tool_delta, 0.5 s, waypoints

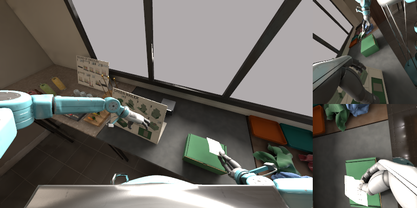R 333 575 155, -19 37 91, 30 90 -30, 0, tips 16 40 124, 21 50 124, 5 49 125. L -105 560 304, 0 100 0, -100 0 -4, 83, tips 15 2 124, 21 -95 126, 4 -96 125. Base. Head 0 49. Camera 1599, 0 75 66, 100 0 0

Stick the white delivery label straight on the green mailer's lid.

R463474540502491497501t500516494i499491496m500494497 L501500500500500500501t500500500i500500500m501499500 B490474455
